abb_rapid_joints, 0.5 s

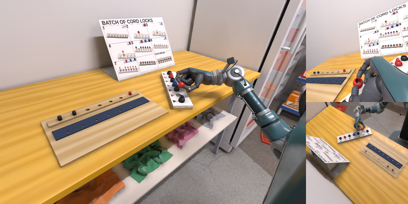R joints -4 31 30 112 -86 65 -170, 476 -269 67, 25 86 -45, 95 -12 30, 11, tips 18 28 107, 18 63 107, 6 45 64, -10 42 57, -21 42 52. Torso joints 530. Base. Camera 138 249 367, 57 -62 -53, -71 -70 4
MoveAbsJ [-4.1,31.5,30.1,112.0,-86.4,64.5,-170.3], vmax, fine, tool0;
g_MoveTo 10.9;
Set_thumb [17.5,27.9,106.6];
Set_index [18.4,63.0,107.2];
Set_middle [6.2,44.5,64.4];
Set_ring [-10.1,42.0,57.5];
Set_little [-21.4,41.5,51.9];
Set_torso [530.4];
Set_base [0.0,0.0,0.0];

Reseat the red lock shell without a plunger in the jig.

MoveAbsJ [-2.0,43.3,25.0,116.0,-95.8,68.4,-167.6], vmax, fine, tool0;
g_MoveTo 7.1;
Set_thumb [17.1,29.2,105.0];
Set_index [19.1,58.4,104.9];
Set_ring [-10.2,42.3,57.4];
Set_little [-21.1,41.6,51.8];
